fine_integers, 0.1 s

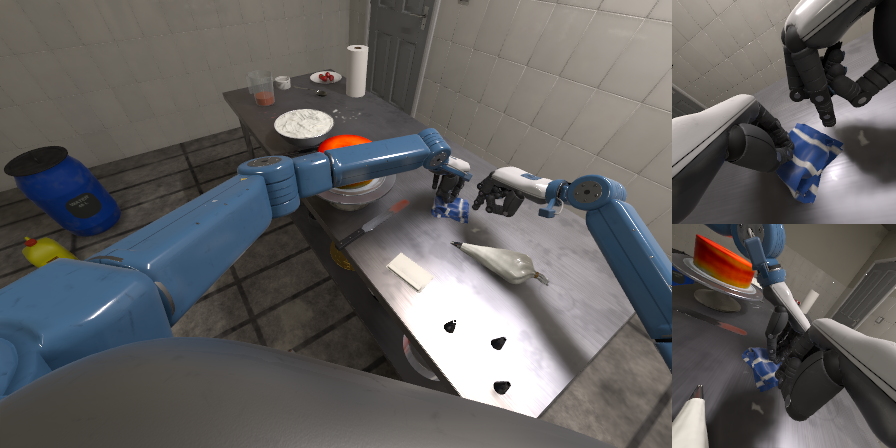R 818 -276 70, 16 31 -94, 76 57 32, 0, tips 30 62 114, 25 67 177, 9 62 106, -14 57 94, -31 55 84. L 885 -201 26, 0 -13 -99, -82 57 -7, 0, tips 20 -63 175, 28 -75 178, 6 -70 177, -18 -70 173, -39 -73 155. Camera 136 15 654, 65 16 -75, 23 -97 0
81751,-27601,6993,13386,27713,5559,0,2994,6237,11396,2468,6696,17654,862,6163,10582,-1367,5736,9385,-3133,5510,8433,88465,-20066,2603,14267,-27254,1692,0,2037,-6318,17503,2827,-7544,17808,596,-6990,17743,-1767,-6991,17271,-3944,-7308,15524

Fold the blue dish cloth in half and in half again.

81770,-27584,6973,13392,27713,5552,0,2968,6243,11438,2438,6811,17776,856,6127,10612,-1423,5657,9394,-3127,5513,8422,88463,-20000,2340,14270,-27250,1691,0,2619,-9639,15875,2771,-5494,16907,675,-6015,17244,-1770,-6991,17277,-3937,-7300,15524
